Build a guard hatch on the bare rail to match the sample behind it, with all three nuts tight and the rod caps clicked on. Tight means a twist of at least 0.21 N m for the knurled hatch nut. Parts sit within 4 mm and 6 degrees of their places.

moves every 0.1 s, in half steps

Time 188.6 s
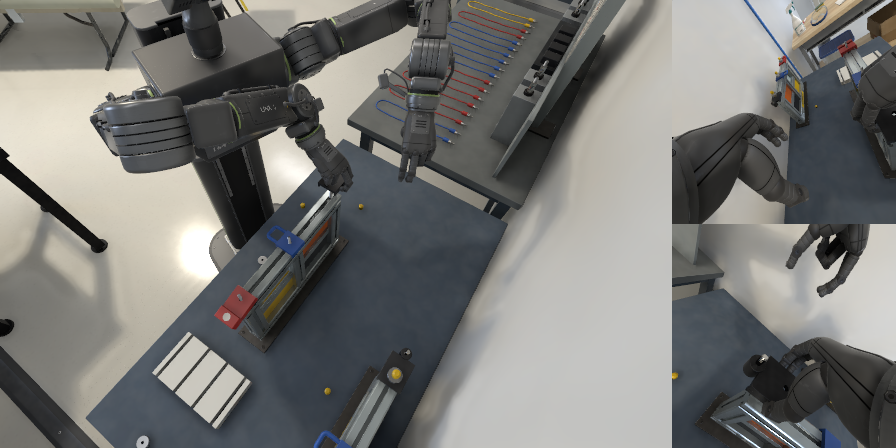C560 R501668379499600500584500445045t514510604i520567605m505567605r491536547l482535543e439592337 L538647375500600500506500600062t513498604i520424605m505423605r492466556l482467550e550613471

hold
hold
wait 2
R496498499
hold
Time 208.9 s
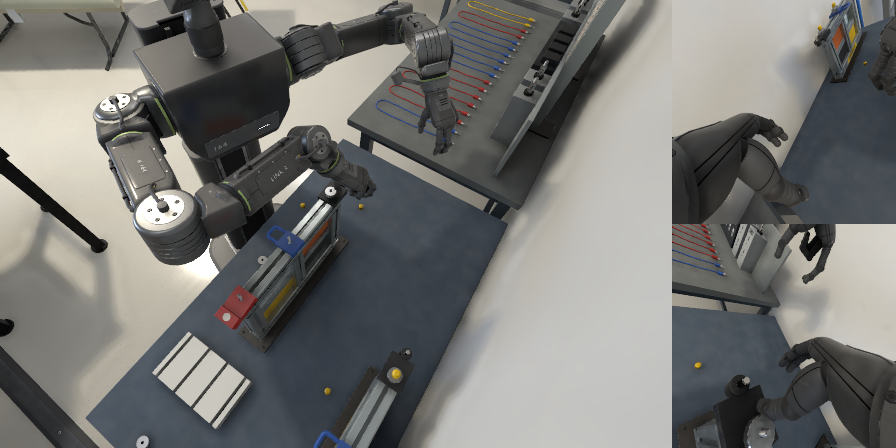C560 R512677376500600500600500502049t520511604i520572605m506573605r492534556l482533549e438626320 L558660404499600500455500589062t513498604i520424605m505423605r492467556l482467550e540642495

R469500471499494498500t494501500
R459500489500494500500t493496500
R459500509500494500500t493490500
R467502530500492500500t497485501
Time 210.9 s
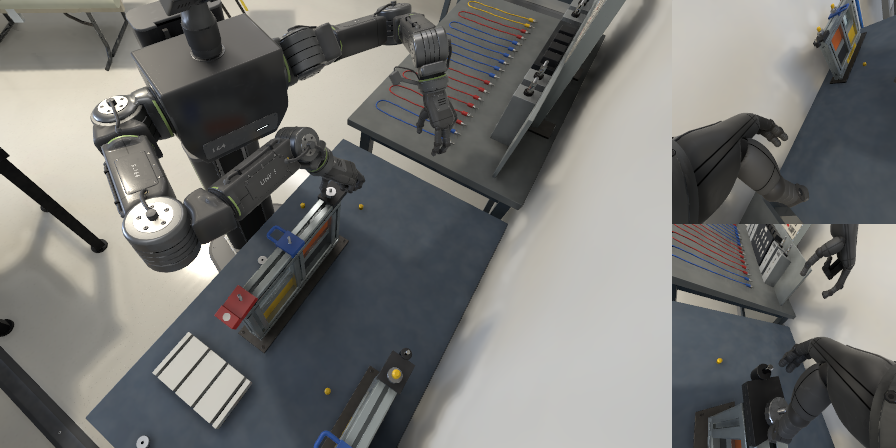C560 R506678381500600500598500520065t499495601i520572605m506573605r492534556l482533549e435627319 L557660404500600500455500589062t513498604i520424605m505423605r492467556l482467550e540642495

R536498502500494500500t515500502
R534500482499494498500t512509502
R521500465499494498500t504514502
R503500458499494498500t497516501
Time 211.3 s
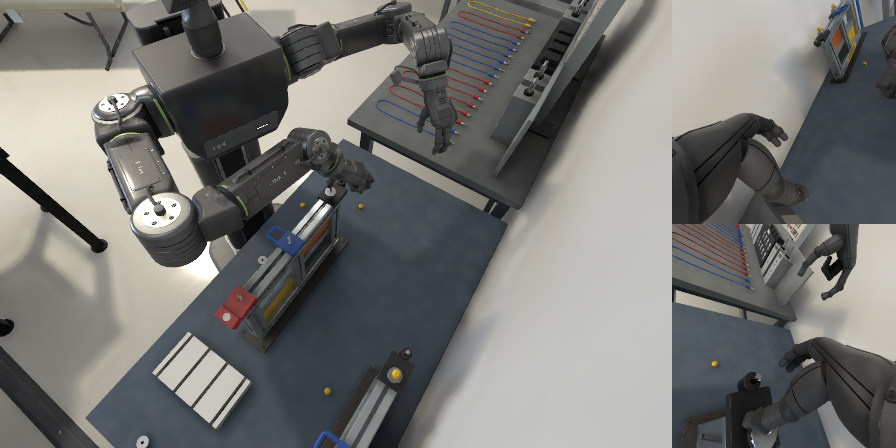C560 R511678380500600500597500524066t529494602i520572605m506573605r492534556l482533549e437628320 L558660405500600499455500589062t513498604i520424605m505423605r492467556l482467550e540642495

R483500461502494499500t492515501
R469500471500492500500t485514501
R464502491499492498500t479511502e476494488
R467502507499492498500
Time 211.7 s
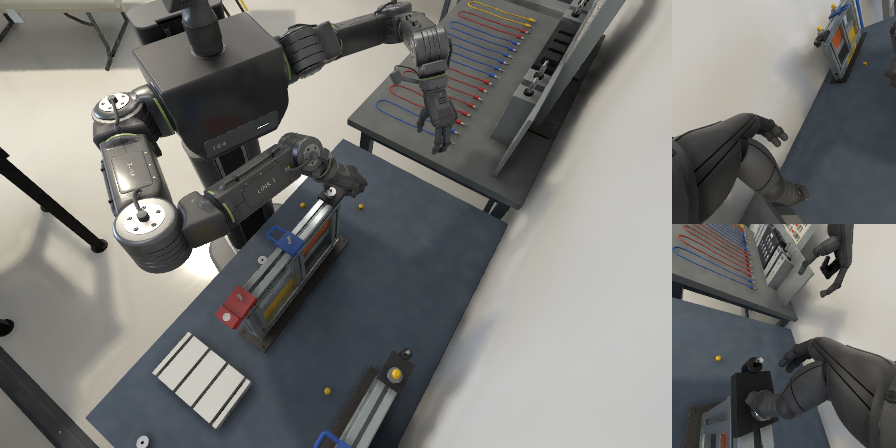C560 R506677377500600500596500526051t532509602i520572605m506573605r492534556l482533549e431628317 L558660405500600499455500589062t513498604i520424605m505423605r492467556l482467550e540642495

R476504509t477504502
Rt480502501
Rt481502500
Rt478505499
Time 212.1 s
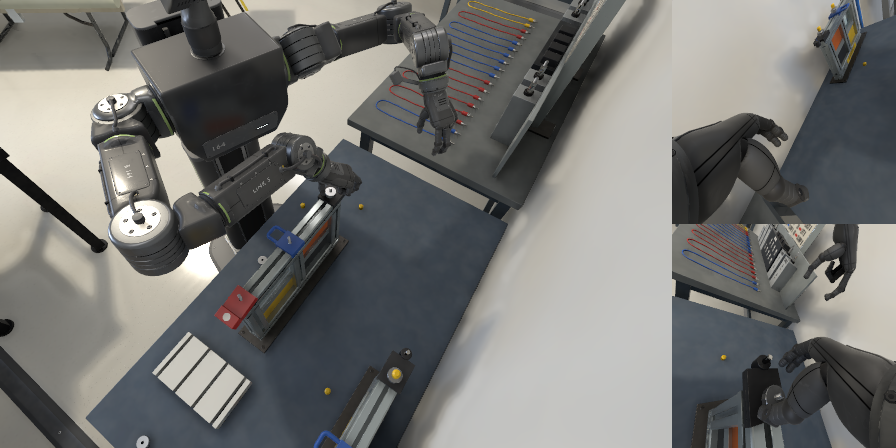C560 R504678378500600500596500528055t516505604i520572605m506573605r492534556l482533549e430627316 L558660404500600500455500589062t513498604i520424605m505423605r492467556l482467550e540642495

Rt482507498
hold
Rt497506499
R497498503
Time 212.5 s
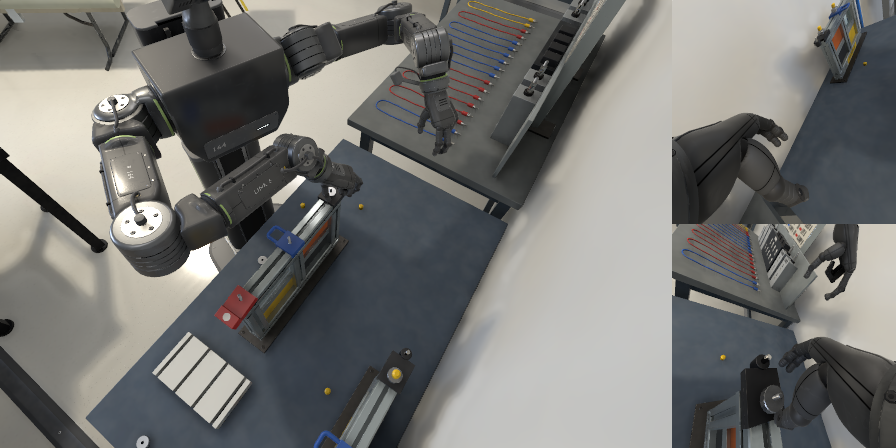C560 R505678378500600500596500528050t498510602i520572605m506573605r492534556l482533549e430628316 L558660404500600500455500589062t513498604i520424605m505423605r492467556l482467550e540642495

Rt506502502
R499498511t509501502
R501498527t511501502
R510498535t511501502
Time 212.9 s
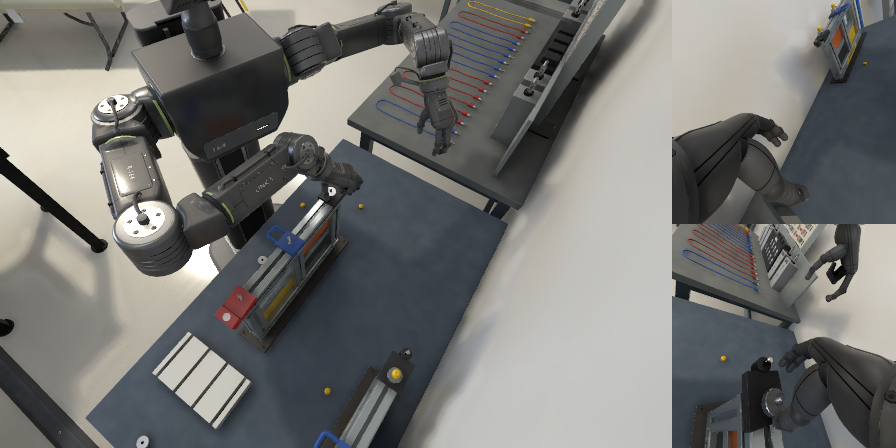C560 R505678379500600500596500528057t497503602i520572605m506573605r492534556l482533549e432627317 L558660403500600500455500589062t513498604i520424605m505423605r492467556l482467550e540642495

R522498535t514504502
R535498519500500500500t518510503
R540498501t521516503 L502500506500500500500
R538500481t514523501 L505502505
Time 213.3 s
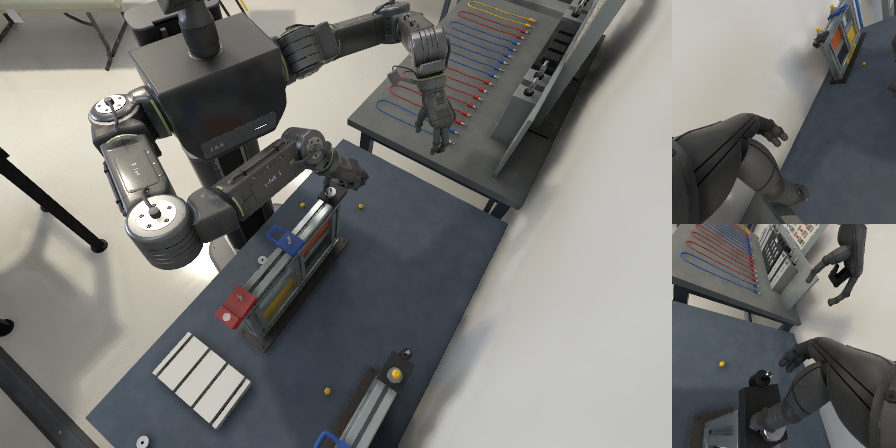C560 R509677382500600500596500529060t522500604i520572605m506573605r492534556l482533549e436628319 L557659404500600500455500589062t513498604i520424605m505423605r492467556l482467550e540642495

R523502462t502522500
R496502455t499513499
R468500467t493498500
R457498489t492491501
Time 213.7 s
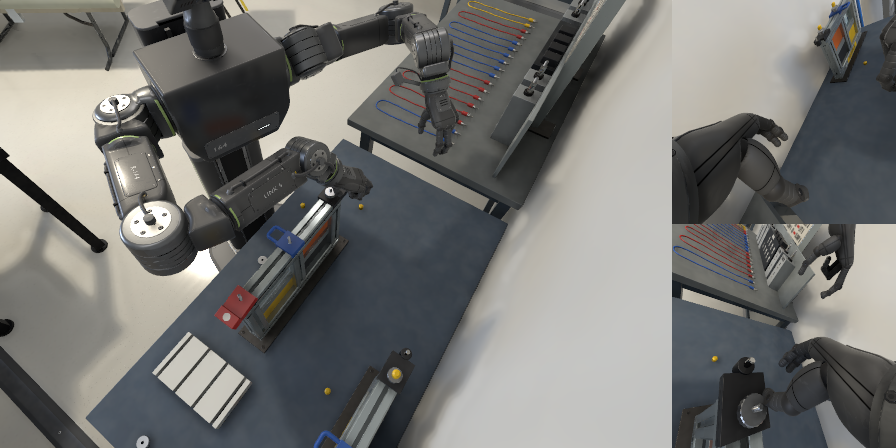C560 R510678375500600500596500528037t518523603i520572605m506573605r492534556l482533549e433628317 L558660404500600500455500589062t513498604i520424605m505423605r492467556l482467550e540642495

R458498514t490483501
R466500533t496479501
R479500545t502480500e520494511
R500500546t509486500e532496518
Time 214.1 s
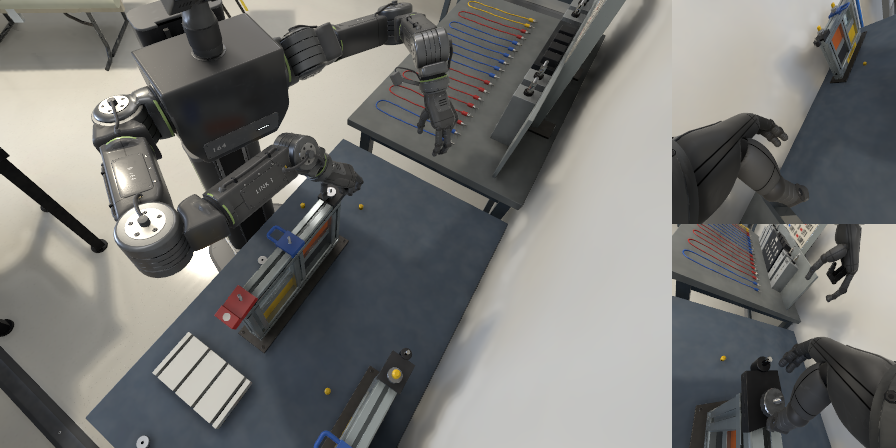C560 R505678380500600500596500529061t504499603i520572605m506573605r492534556l482533549e432628317 L558660404500600500455500589062t513498604i520424605m505423605r492467556l482467550e540642495

R520500536t511495500e538494523
R535500515t510501501e530498519
R537500492t507506501e515502508
R527498472t502509501
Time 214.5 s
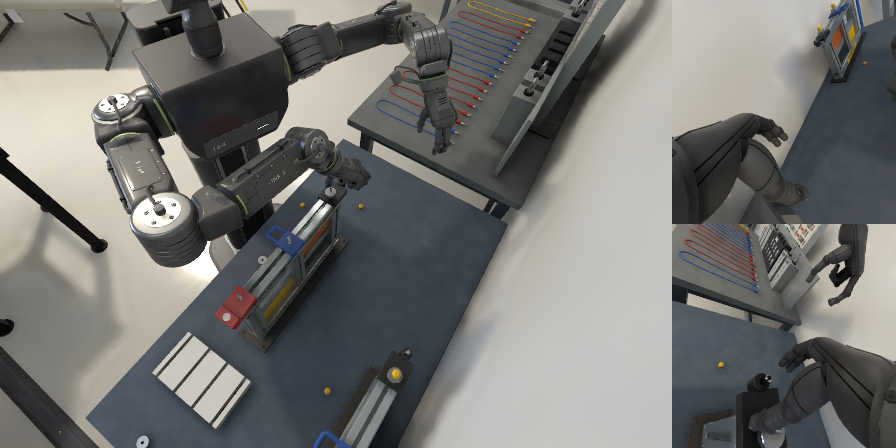C560 R510678382500600500596500529065t522495604i520572605m506573605r492534556l482533549e437627320 L558660404500600500455500589062t513498604i520424605m505423605r492467556l482467550e540642495

R511498457t496511501
R492500457t491510501
R475500463t486507501
R465502479t479501501
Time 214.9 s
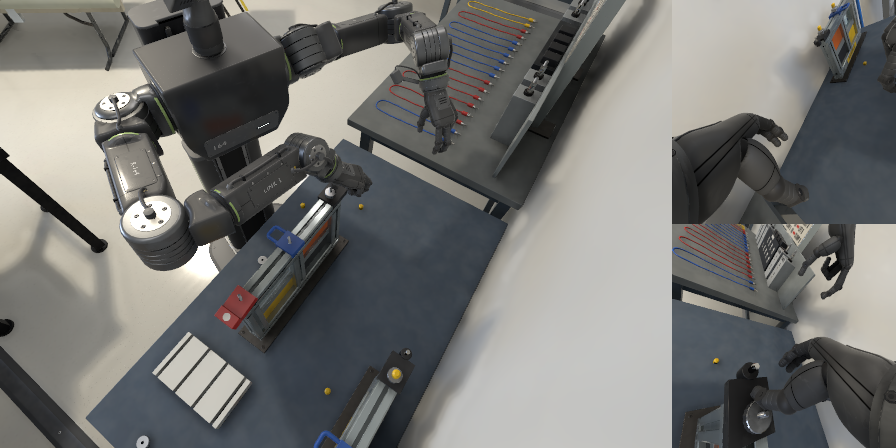C560 R510677377500600500596500527041t532519602i520572605m506573605r492534556l482533549e433628318 L558660405500600500455500589062t513498604i520424605m505423605r492467556l482467550e540642495

R460502499t476492501
R466502518t477482501
R475504530t478474501
R492504531t480468499
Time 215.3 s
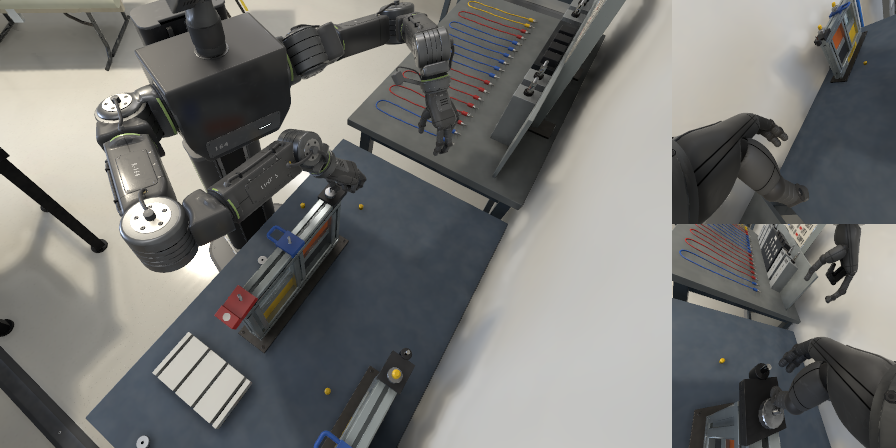C560 R507677381500600500596500528032t511528602i520572605m506573605r492534556l482533549e432628317 L558660404500600500455500589062t513498604i520424605m505423605r492467556l482467550e541641495

R509504524t485464498
R523504508t490461497
R527504486t495463496
R520504467t498468496
